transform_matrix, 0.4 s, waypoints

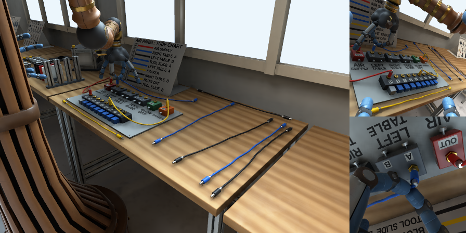R 488 170 86, 0 0 -100, 91 43 0, 0, tips 0 -8 165, 121 0 175, 0 9 167, -121 0 174. L 123 298 244, 84 -55 2, -19 -26 95, 195, tips 0 110 179, 110 0 179, 0 -109 179, -109 0 179. Camera -220 -1006 505, 63 64 -44, 72 -70 0
right matrix: -0.425 0.905 -0.001 0.488 0.905 0.425 0.000 0.170 0.000 -0.001 -1.000 0.086; gripper: 0.000; thumb: 0.000 -0.008 0.165; index: 0.121 0.000 0.175; middle: 0.000 0.009 0.167; ring: -0.121 0.000 0.174
left matrix: 0.513 -0.189 0.837 0.123 0.795 -0.262 -0.547 0.298 0.323 0.946 0.015 0.244; gripper: 0.195; thumb: 0.000 0.110 0.179; index: 0.110 0.000 0.179; middle: 0.000 -0.109 0.179; ring: -0.109 0.000 0.179

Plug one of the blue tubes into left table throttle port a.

right matrix: -0.425 0.905 -0.001 0.487 0.905 0.425 -0.001 0.171 0.000 -0.001 -1.000 0.082; thumb: 0.000 0.003 0.156; index: 0.118 0.000 0.176; middle: 0.000 -0.008 0.154; ring: -0.118 0.000 0.176
left matrix: 0.514 -0.189 0.837 0.123 0.795 -0.262 -0.547 0.298 0.323 0.946 0.015 0.244; middle: 0.000 -0.110 0.179; ring: -0.110 0.000 0.179
